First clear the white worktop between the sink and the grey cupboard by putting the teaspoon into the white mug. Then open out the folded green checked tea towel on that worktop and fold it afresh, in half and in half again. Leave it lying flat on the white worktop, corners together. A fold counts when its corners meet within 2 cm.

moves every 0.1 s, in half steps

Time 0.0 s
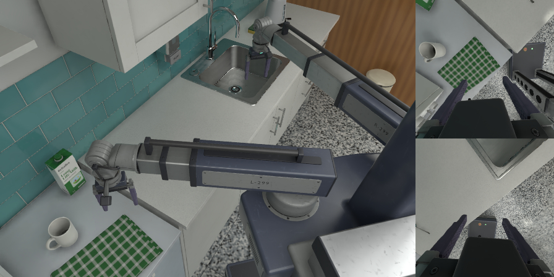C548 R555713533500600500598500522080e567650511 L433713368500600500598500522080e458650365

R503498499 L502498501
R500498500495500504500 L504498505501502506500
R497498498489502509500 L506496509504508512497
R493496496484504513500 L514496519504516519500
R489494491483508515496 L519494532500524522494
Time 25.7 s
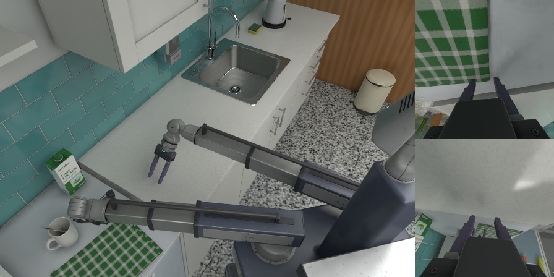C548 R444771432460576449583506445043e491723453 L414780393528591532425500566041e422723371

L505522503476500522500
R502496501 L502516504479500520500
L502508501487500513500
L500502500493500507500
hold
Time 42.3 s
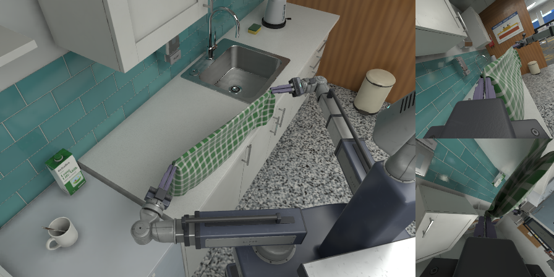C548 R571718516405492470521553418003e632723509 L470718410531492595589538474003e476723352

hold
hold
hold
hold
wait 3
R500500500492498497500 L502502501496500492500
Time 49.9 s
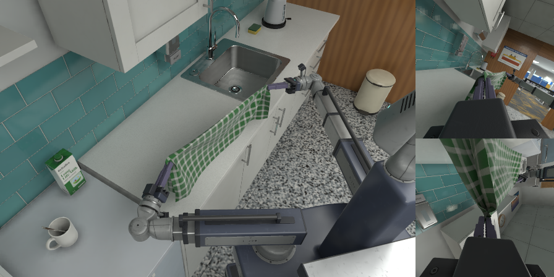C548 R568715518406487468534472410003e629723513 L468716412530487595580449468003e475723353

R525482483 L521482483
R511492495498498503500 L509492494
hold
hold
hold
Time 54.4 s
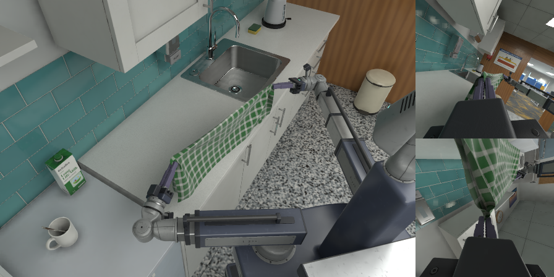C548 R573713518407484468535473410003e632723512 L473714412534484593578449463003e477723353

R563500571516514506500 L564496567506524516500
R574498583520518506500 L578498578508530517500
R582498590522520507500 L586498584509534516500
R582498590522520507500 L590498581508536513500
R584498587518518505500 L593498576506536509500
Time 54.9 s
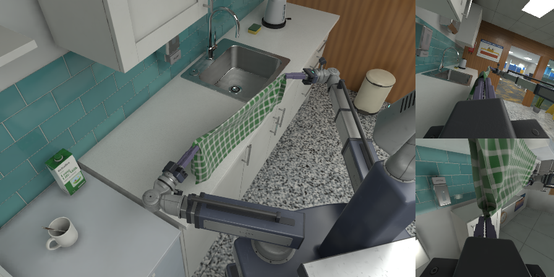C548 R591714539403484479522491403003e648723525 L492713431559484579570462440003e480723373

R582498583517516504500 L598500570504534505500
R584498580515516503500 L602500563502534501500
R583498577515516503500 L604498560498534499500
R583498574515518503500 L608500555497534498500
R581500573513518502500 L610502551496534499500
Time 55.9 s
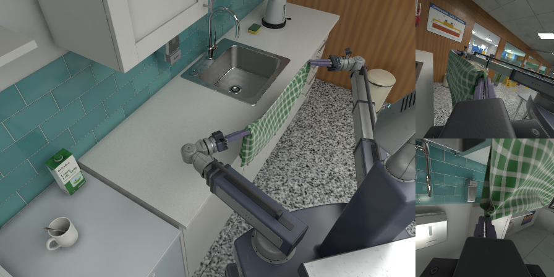C548 R627720573400495494505510401003e683723551 L542720454592495539534461415003e501723411

R512576508516500465500 L523576498489510534500
R499582494518500462500 L504584493486506536500
R496584492518498462500 L498586492485506538500
R492584490517494461500 L493586488483506537500
R487582487515492462500 L487582484481506536500
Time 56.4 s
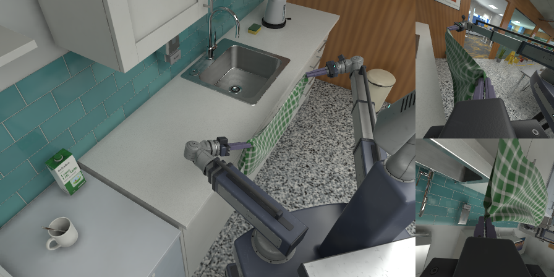C548 R627740572404527493513521403003e682723552 L543740453591527532541461417003e503723414

R478576478515488462500 L479576477478504533500
R474572471514482464500 L474574471479504532500
R469570467513478466500 L469570467477504531500
R469566467512478464500 L466566465476504529500
R467562466511478466500 L464564467476502529500
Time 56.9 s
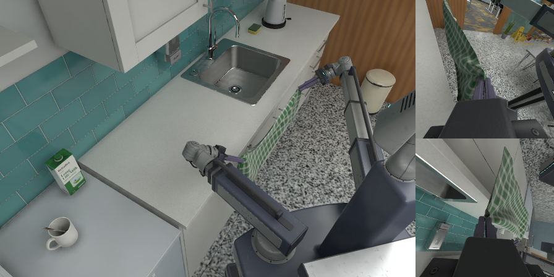C548 R621756566416552485532525409003e669723550 L537756447582552523548458423003e503723414

R467560463511476466500 L461562465477500531500
R458554455509474468500 L452556461480498530500
R447548446507474468500 L437550453483498529500
R436538433503476473500 L420538447491494525500
R427528425498476477500 L406528442500492522500
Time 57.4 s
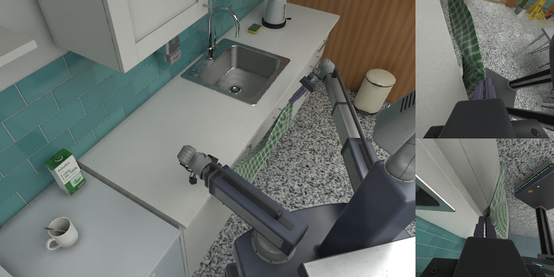C548 R608770552439574472558518421003e648723545 L521770435566574516561461431003e500723410

R423518420496476481500 L398520440507488519500
R421514421497478483500 L396518440509488518500
R415512426497480486500 L393514444513488516500
R410508433498484489500 L394508446514490514500
R402502442496486492500 L390504449516492513500
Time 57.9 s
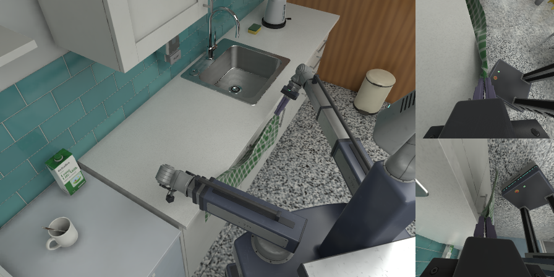C548 R587773534454580461572508431003e621723534 L495773421553579529571476434003e486723393

R397498453496488495500 L391502454512494511500
R392498471498490499500 L388502469509496508500
R388500491500494500500 L388502488507498507500
R390500518502498501500 L391502516504498508500
R393502542503498499500 L397504539504496508500
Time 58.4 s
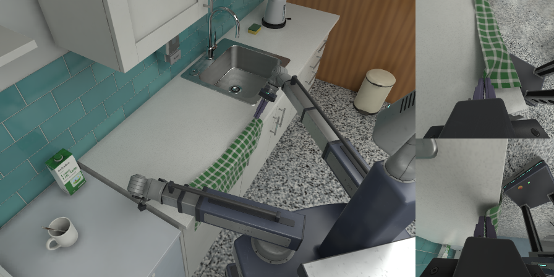C548 R560774531458581458576506436003e595723532 L468774417547580536574486435003e464723386

R399502558503500499500 L402504553505496511500
R399504562504500498500 L405504557508494513500
R400506561507500497500 L405506557506494516500
R401510562509502497500 L405510559502496518500
R401516562518504498500 L404516561495498518500
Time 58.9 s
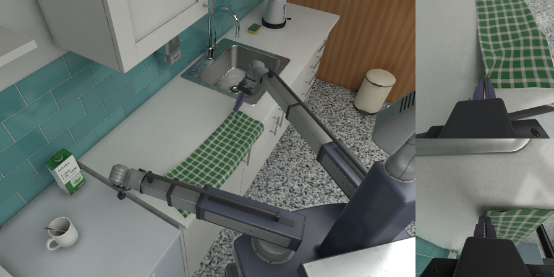C548 R534776546461584462577507436003e571723546 L443776432536584540577497437003e446723396

R403520563527506499500 L407520561488498518500
R420518552529506500500 L421518551486498517500
R441512538524504499500 L442514536490498515500
R470506521514502500500 L471506519
hold
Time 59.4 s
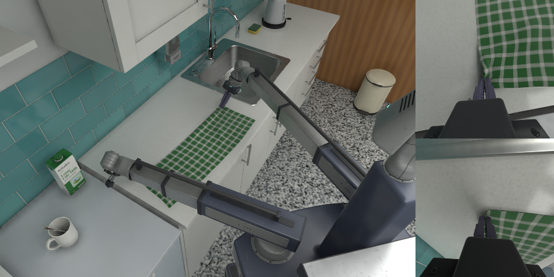C548 R519780556461590479575518436003e555723547 L428780441527590533578500438003e435723410

L500498500
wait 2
R503498499500500500521 L503498499500500500521
hold
R502498501
hold
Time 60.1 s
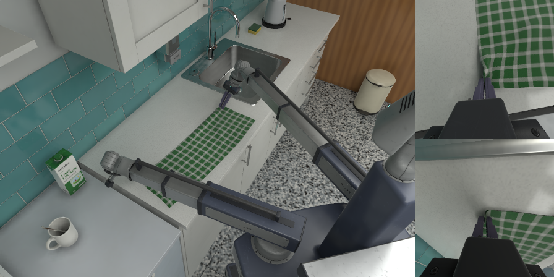C548 R519780556460590479575518436010e555723547 L428780441527590533578500438008e434723410

hold
hold
hold
hold
R503496499500500500516 L503496499500500500516
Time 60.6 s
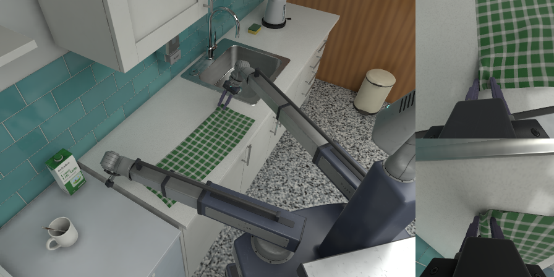C548 R519780556461590479575518436024e555723547 L428780441527590534578500438028e435723410

R501496498
L501496498
hold
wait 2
R503498499 L503496499
hold
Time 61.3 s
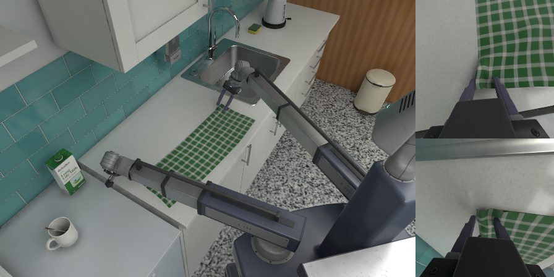C548 R519780556461590479575518436040e555723547 L428780441527590534578500438040e434723410

R503492499498500503500 L503492499504500498500
R504484498495500511500 L503482499510500492500
R507472497491500521500 L505470496519500486500
R510462492487500527500 L510458492527500482500
R527462477488498526497 L530458477527502482497
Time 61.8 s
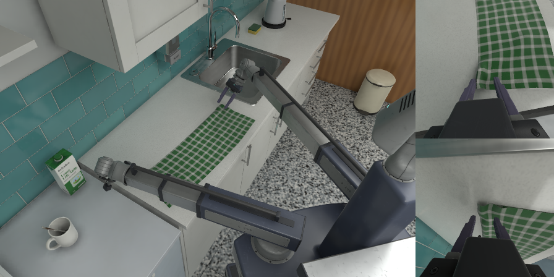C548 R520774555449582473572524434040e561723549 L429775440535582546578501438040e431723404

R557474454495496518500 L557468451519504489500
R578486434496492507496 L579482435511504495500
R584496428491488496500 L585494429504504501500
R574504439484486484500 L575502437499504504500
R566508448481484475500 L567506446497504505500
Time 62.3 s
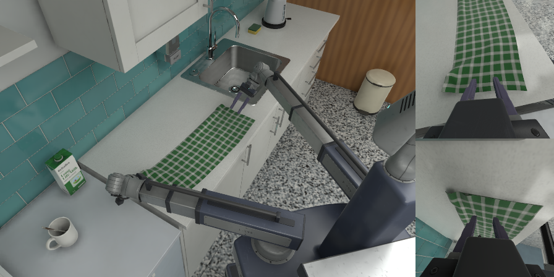C548 R537773541452579463577518439036e576723541 L447772426538578550576503436037e445723389

R568508449483484475500 L565508445492504504500
R575510442491486477500 L575510437489504505500
R576510440498490482500 L575512437489504505500
R563508448500492486500 L566510448491504503500
R544506467499494490500 L543506464493504500500
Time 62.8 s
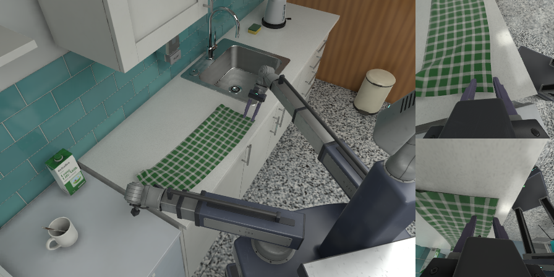C548 R553776528469584455584502446036e581723533 L463775412537583542574501433037e463723380

L521502483496502499500
L505500496
hold
hold
R506506506505500496500 L499508504494500506500
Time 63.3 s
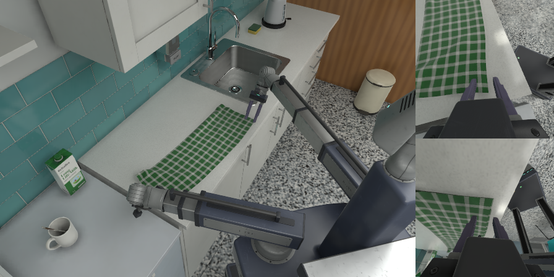C548 R555776527471584454584500446036e582723532 L464776411537583541574500433037e466723379

R508514513512498493500 L500516507489498512500
R509522516518498491500 L501526510482498517500
R508524513522498488500 L501528506478500519500
R506520506521498487500 L501522503481500518500
R503512502514498490500 L500512500487500513500
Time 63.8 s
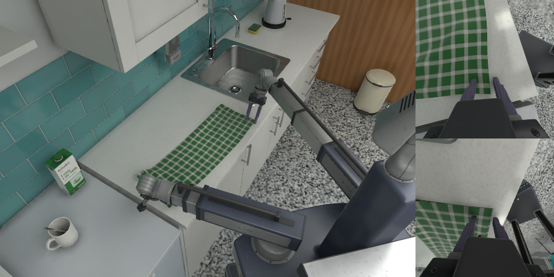C548 R556781530479592467585500448036e579723527 L464781412525593528574501433037e472723386

R502504501
R501502503503500499487 L500502500496500502487
R495502504 L496502502
R489502505500500500476 L493502507498500499475
R486502507 L491502511
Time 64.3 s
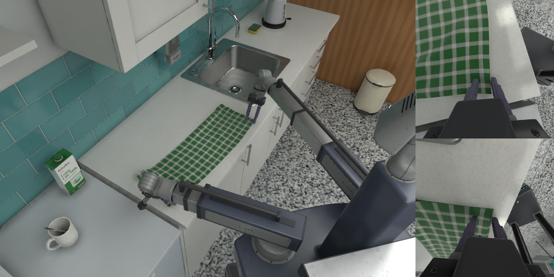C548 R555781530481593469585501448028e577723526 L463782414522593528574502433024e473723387

R486500507498500499467 L492502509497500498490
R488500507 L493502507497500498490
R488500507 L494502508497500498493
R491502506 L493502507497500498494
R496502507 L495502504
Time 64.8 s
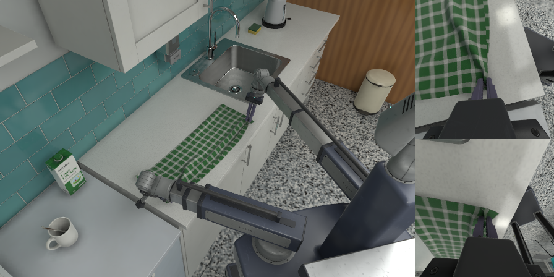C548 R553781531481593468585500448006e574723528 L462782415523593527574501433007e470723389

R497502505 L498502503
R496502502
hold
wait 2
R496502502502500501500
R496498502503502507500 L497498505501500498500
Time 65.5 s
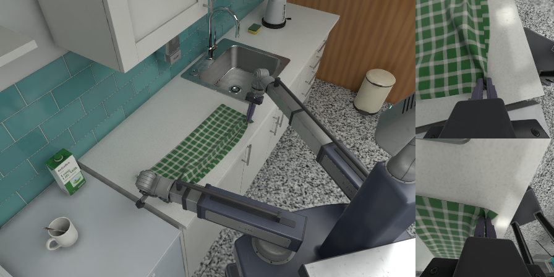C548 R553781531481593468585500448002e574723528 L462782415523593527574501433007e470723389

R495494504502504516500 L496494507506500494500
R493484507493504522500 L492484509514500486500
R490470508482502524500 L490470508522500478500
R486460510475500524500 L486458507525500476495
R486456510475500524500 L484454509527500477500
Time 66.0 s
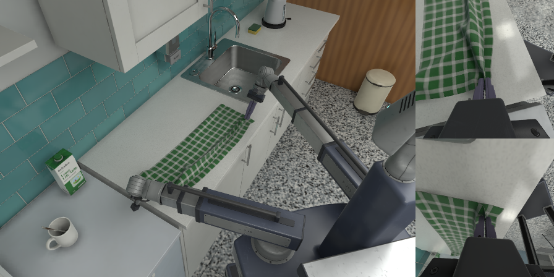C548 R550777533465585461583509446002e581724534 L459777417534585539575500433003e462724385

R489460509479500520500 L487458508522500481500
R491468506483500515500 L491466506516500484500
R496480502 L496480502
hold
L503496499
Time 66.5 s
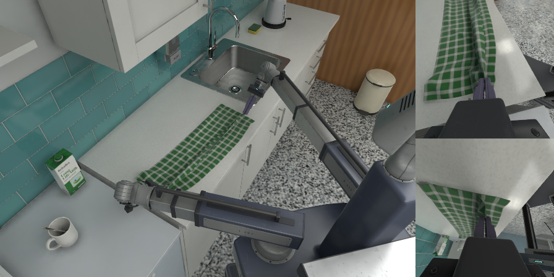C548 R548771534457576451582511444002e583723541 L457771418543576548575500433003e455723382

hold
hold
hold
R502498501
hold
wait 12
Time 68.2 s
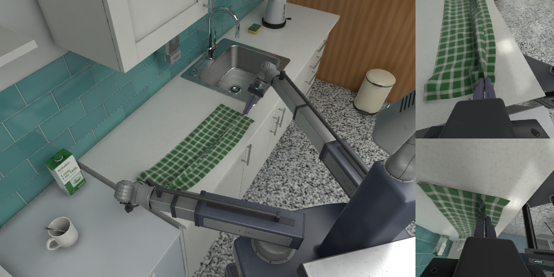C548 R548771534457576451582511444002e583723541 L457771418543576548575500433003e455723382

R495492504502502511500 L494490506507498500500
R487482513502506518500 L485480512516496498500
R473466523497508527500 L473464523523496494500
R462452532493508532500 L462452532528496490500
R461452534498512535500 L459450533531494494500
